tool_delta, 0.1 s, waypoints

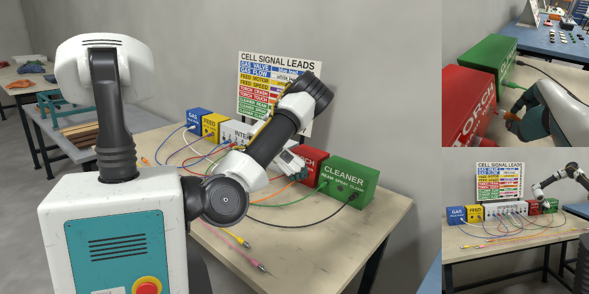R 289 529 899, 39 87 32, 64 0 -77, 2, tips 16 35 124, 16 59 125, 7 45 62, -10 43 56, -22 42 51. Base. Camera 587, 0 42 91, 100 -1 0

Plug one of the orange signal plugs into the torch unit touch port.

R505499502503500496498t501512496i502488496m500500500r500500500l500500500 B500500500
